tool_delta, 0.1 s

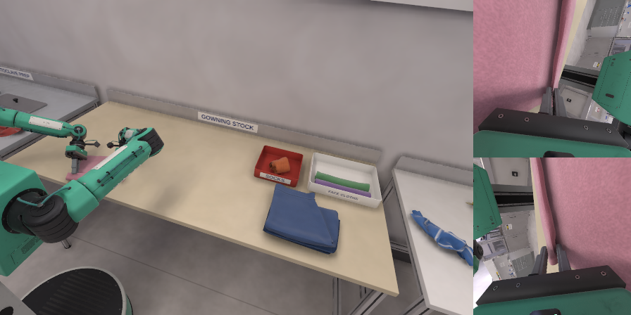R -530 874 918, -12 58 -81, 0 81 58, 19. L -739 876 920, 12 58 -81, -1 -81 -59, 4. Base. Camera 901, 4 62 78, 100 -7 0

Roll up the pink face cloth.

R500488502500500500520 L500500500500500500502 B500500500
